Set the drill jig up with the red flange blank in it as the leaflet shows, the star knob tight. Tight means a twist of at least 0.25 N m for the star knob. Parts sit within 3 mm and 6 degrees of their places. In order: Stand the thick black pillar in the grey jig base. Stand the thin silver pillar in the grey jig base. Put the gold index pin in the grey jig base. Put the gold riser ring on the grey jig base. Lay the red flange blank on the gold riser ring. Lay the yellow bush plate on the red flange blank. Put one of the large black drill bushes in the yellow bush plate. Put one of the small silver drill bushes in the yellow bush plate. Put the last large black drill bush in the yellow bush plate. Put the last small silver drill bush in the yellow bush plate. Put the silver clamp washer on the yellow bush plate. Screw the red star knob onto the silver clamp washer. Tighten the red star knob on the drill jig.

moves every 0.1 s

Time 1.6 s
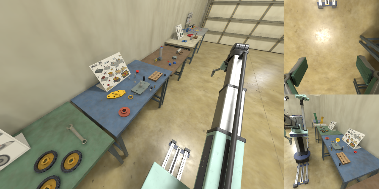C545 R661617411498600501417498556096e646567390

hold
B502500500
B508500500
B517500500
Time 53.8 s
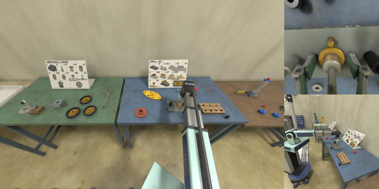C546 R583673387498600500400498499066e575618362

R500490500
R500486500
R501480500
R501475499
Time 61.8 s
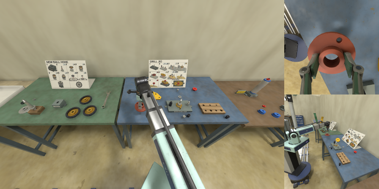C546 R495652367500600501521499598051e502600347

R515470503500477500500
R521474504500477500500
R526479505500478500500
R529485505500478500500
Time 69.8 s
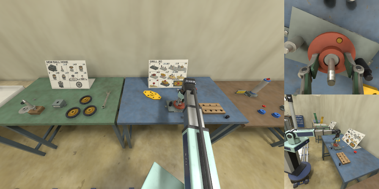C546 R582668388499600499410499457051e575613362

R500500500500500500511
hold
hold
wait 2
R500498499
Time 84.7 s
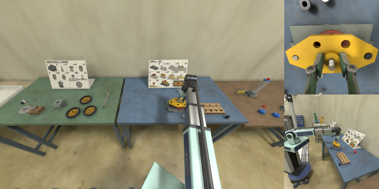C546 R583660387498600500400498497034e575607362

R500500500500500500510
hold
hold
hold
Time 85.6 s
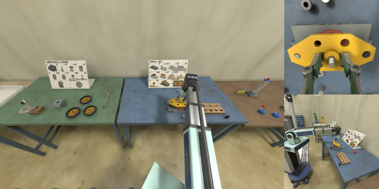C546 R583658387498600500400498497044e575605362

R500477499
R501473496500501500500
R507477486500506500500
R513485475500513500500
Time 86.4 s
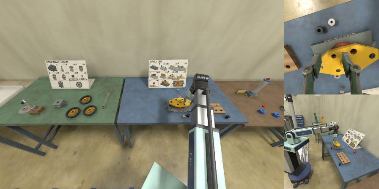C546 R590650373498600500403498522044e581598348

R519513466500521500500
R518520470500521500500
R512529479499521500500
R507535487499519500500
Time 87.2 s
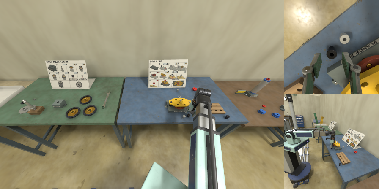C546 R597670359498600501417498556044e586614336

R500517500
R500511500
hold
R499502500
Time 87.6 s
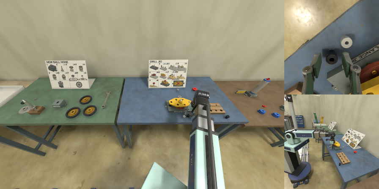C546 R597674359498600501417498556044e586619336

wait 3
R501500500500500500493
R501500501500500500486
hold
hold
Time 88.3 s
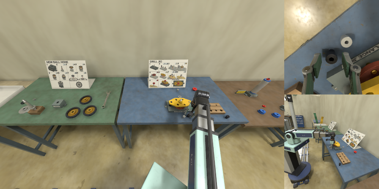C546 R597674360498600501417498556044e586619336

hold
hold
hold
R500500500500500500492
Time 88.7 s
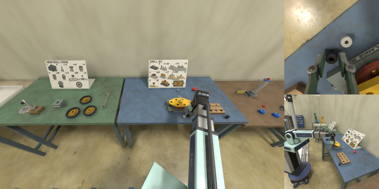C546 R597674360498600501417498556026e586619336

hold
R500500500500500500490
R500500500500500500490
R500500500500500500490
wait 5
R500497500
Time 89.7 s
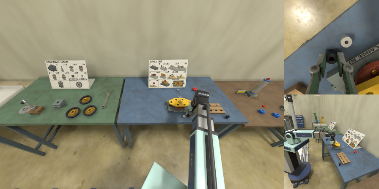C546 R597674360498600501417498556023e586619336

R500494500
R500487500
R500480500
R501472500
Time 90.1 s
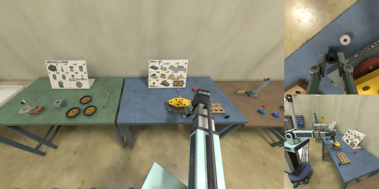C546 R597670360498600501417498556023e586615336

R501465500
R500459500499500500500
R498456502
R492459508
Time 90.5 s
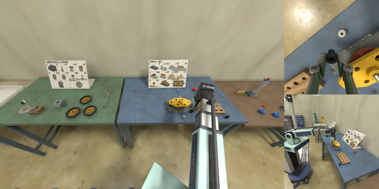C546 R597657360498600501417498556023e586604337

R485465515
R476478522
R469490527
R465498531
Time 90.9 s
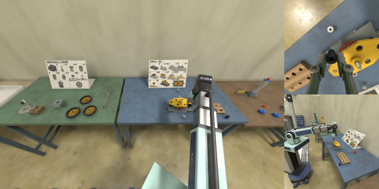C546 R590647367499600500417499556023e580596344

R465501532
R468505529
R473510524
R482515515
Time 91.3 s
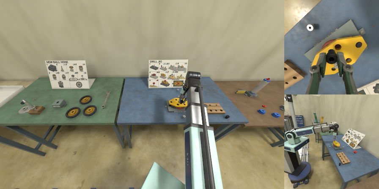C546 R578649377499600500417499556023e571597354

R491518507
R497516502
R500512500
hold
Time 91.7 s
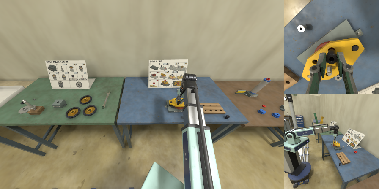C546 R576655379498600500417498556023e569602355

hold
R500501500
hold
hold
hold
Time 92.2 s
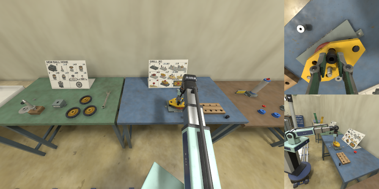C546 R576655379498600500417498556023e569602355

R499500500
hold
R499501500
R500502500
R500503501
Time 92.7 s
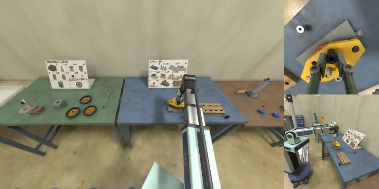C546 R576656379498600500417498556023e569603355

R500504501
R500504501
R500504500
R500504500
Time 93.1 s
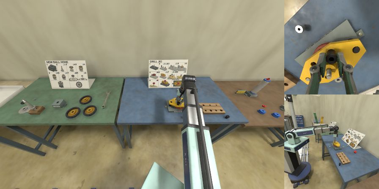C546 R576657379498600500417498556023e569604355

R500504500
R499504500
R499504500
R499504500
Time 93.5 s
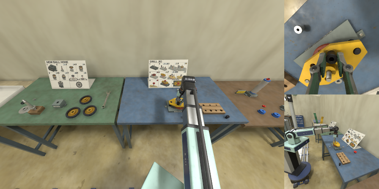C546 R576659379498600500417498556023e569605355

R499504499
hold
R499502499
R500502500
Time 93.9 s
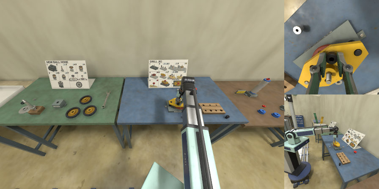C546 R576660379499600501417498556023e568606355

R499502500
R499502500
R499502500
hold
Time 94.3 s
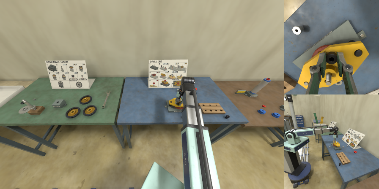C546 R576660379499600501417499556022e568607355

R499502500
hold
R500502500
hold
hold
R500500500
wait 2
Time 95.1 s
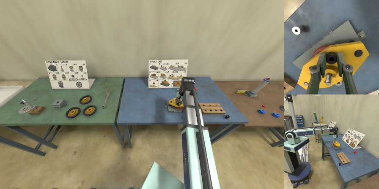C546 R576661379498600501417498556022e569607355

hold
R500500500500500500515
hold
hold
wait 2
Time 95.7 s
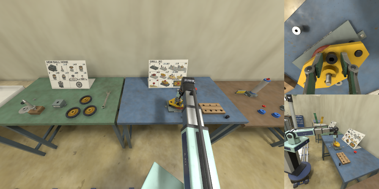C546 R576661379498600500417498556038e569607355

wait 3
R500499500
R500497500
R500491500
R500485499
R501478498
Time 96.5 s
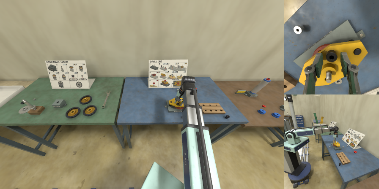C546 R576658379498600501417498556038e569605355

R502475495500499500500
R506479487500494500500
R510486477500488500500
R514495470500483500500
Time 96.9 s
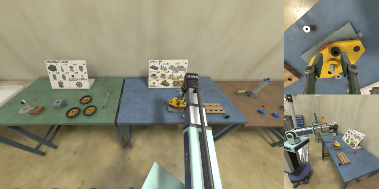C546 R578650375498600501414498551038e570599351

R516500467500481500500
R517505467500480500500
R515508467500479500500
R514515471500479499500
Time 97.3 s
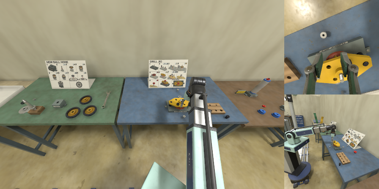C546 R583652364498600500404498529038e575600340

R511522476500480499500
R507529485500480499500
R504533492500480500500
R501534498500482500500
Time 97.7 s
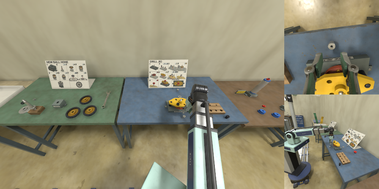C546 R586661358499600500400499504038e576608333

R500533499500485500500
R500527500500490500500
R500522499
R500515500
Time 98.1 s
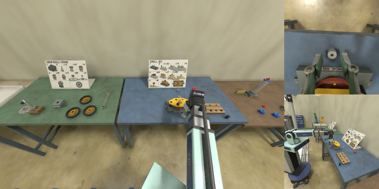C546 R586671358498600500401498490038e577616333

R500510500
hold
hold
hold
hold
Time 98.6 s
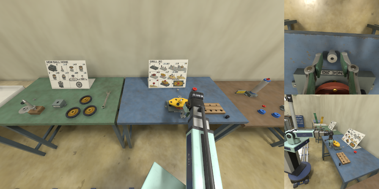C546 R586673358498600500401498490038e576618333

R499502500500500500488
R498503500500500500480
R498503500
hold
